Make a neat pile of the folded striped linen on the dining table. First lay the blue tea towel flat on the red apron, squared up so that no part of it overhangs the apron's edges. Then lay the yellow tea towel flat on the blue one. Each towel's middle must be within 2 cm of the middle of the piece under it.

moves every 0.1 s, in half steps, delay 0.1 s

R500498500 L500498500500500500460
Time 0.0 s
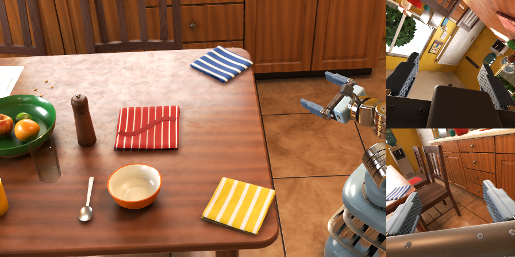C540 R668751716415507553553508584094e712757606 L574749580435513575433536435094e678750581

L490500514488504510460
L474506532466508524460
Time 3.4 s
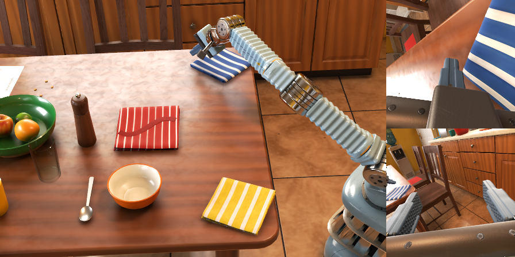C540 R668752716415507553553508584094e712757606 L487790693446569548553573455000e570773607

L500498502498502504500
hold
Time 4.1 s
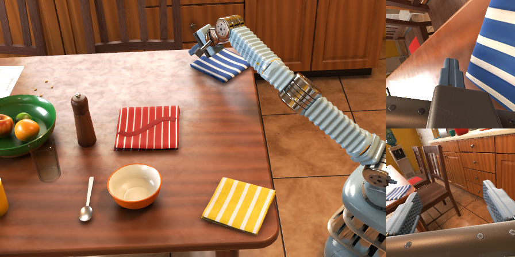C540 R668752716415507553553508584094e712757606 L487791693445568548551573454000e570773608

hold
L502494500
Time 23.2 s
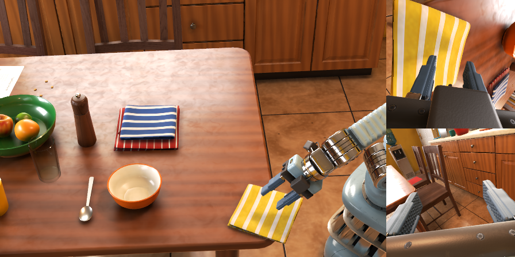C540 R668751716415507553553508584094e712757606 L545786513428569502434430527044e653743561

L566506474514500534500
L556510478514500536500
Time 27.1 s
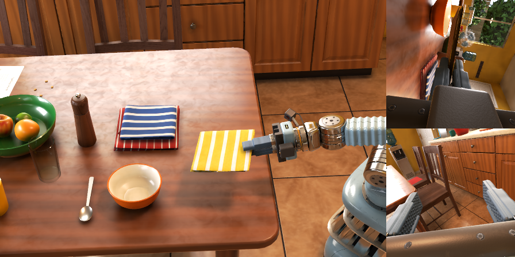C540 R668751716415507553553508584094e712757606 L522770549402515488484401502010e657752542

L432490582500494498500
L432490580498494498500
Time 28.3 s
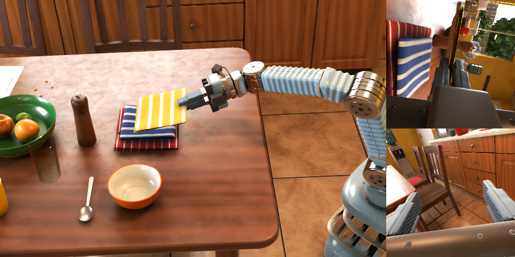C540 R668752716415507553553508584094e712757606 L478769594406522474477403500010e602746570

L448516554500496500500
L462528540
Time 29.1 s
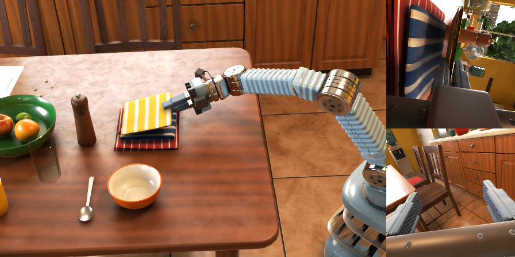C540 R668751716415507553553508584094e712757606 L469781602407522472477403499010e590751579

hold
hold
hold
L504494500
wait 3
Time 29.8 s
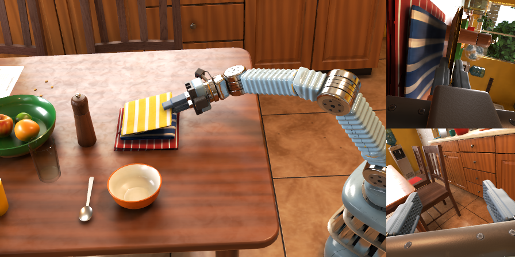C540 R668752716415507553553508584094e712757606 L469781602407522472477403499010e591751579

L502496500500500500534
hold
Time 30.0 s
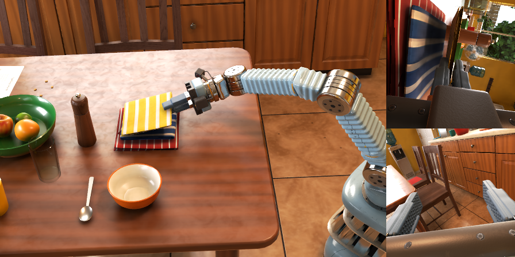C540 R668752716415507553553508584094e712757606 L469781602407522472477403499017e591751579

hold
hold
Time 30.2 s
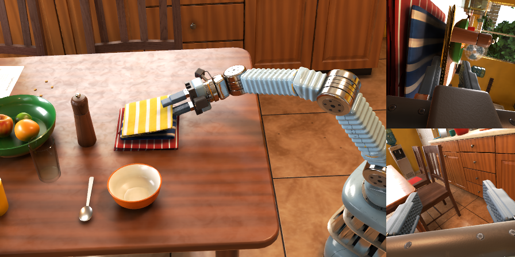C540 R668752716415507553553508584094e712757606 L469781602407522472477403499044e591751579

hold
hold
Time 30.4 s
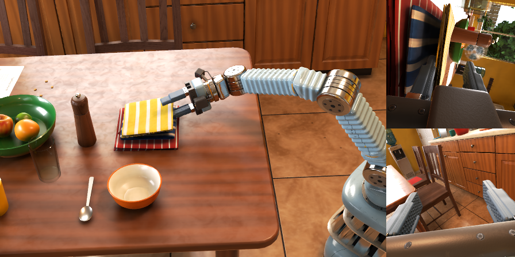C540 R668752716415507553553508584094e712757606 L469781602407522472477403499044e591751579

hold
L500496498498498490500
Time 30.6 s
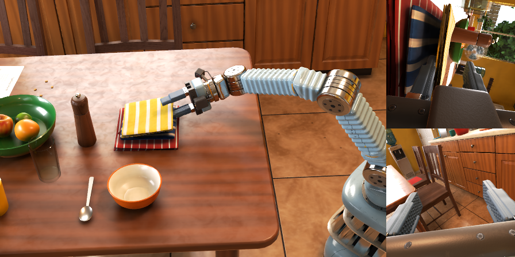C540 R668752716415507553553508584094e712757606 L469781602407522472477403499044e591751579

L498498498498498478500
L496498500500498468500
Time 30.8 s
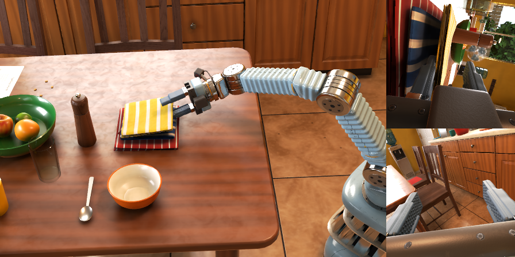C540 R668752716415507553553508584094e712757606 L469782602409529471470405500044e590751579

L498500500500500464500
L510500500500500462500
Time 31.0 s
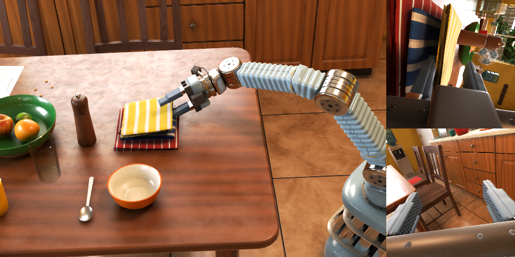C540 R668752716415507553553508584094e712757606 L468782602413540470458409500044e588752580

L524500500500500464500
L542498502500502470500
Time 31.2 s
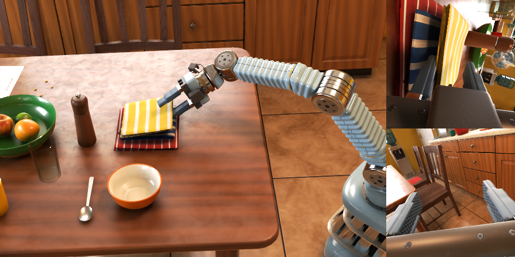C540 R668752716415507553553508584094e712757606 L470782602419551470447415499044e588753581

L554496502500502476500
L564480500500500484500
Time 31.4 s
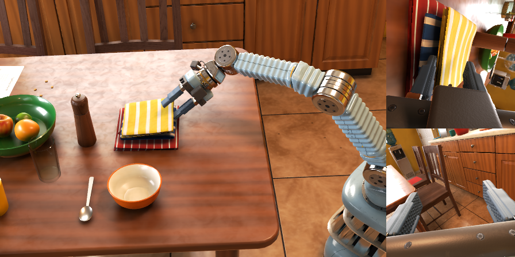C540 R668752716415507553553508584094e712757606 L475783602424558471439420500044e589751580

L570464500500500490500
L574442500500500494500
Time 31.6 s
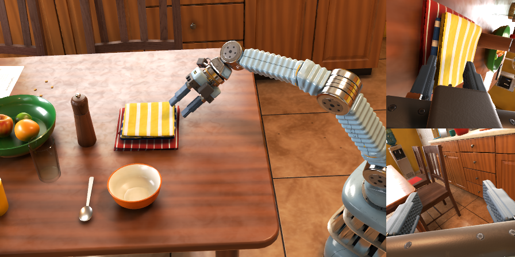C540 R668752716415507553553508584094e712757606 L482780602426561471436423500044e593749577

L572430500
L562430500500498498500
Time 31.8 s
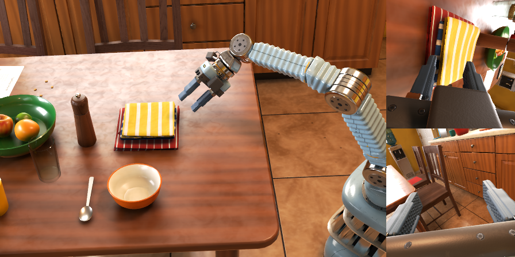C540 R668752716415507553553508584094e712757606 L489773602427562472436424500044e598747575

L548442498500498498500
L528464498
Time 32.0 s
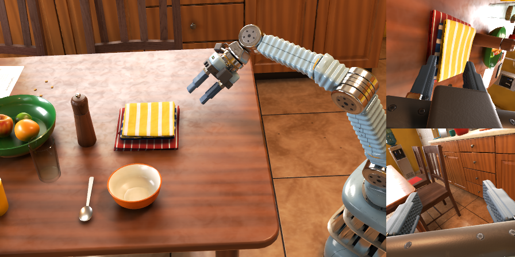C540 R668752716415507553553508584094e712757606 L495767602427562471435424500044e601746574

L512484500
hold
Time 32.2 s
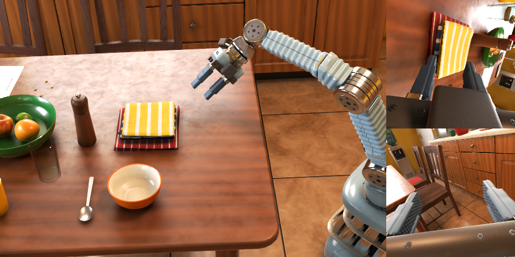C540 R668752716415507553553508584094e712757606 L496766602428563471435424500044e602746574

hold
hold
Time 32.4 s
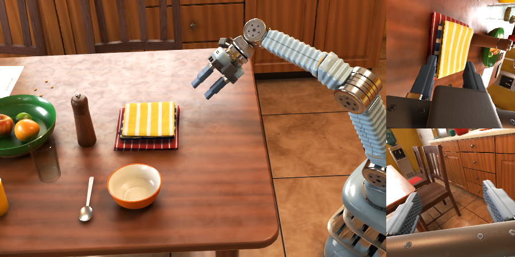C540 R668752716415507553553508584094e712757606 L496766602428563471435424500044e602746574

hold
hold
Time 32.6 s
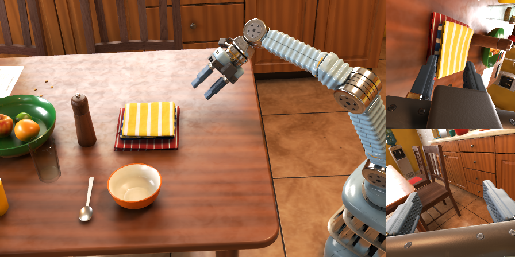C540 R668752716415507553553508584094e712757606 L496766602428563471435424499044e601746574

hold
hold
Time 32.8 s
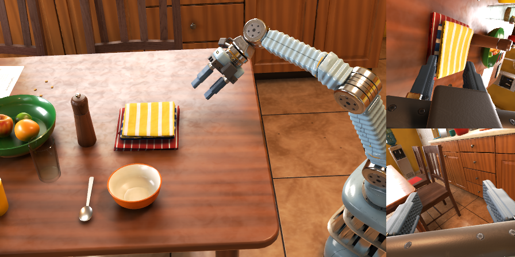C540 R668752716415507553553508584094e712757606 L496766602428563471435424499044e601746574

hold
hold
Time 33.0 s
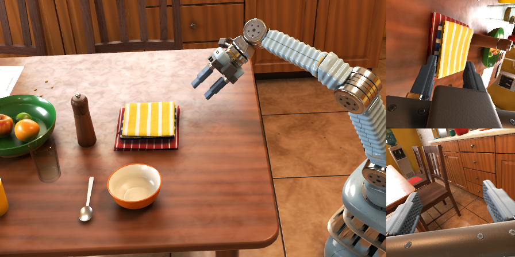C540 R668752716415507553553508584094e712757606 L496766602428563471435424499044e601746574

done
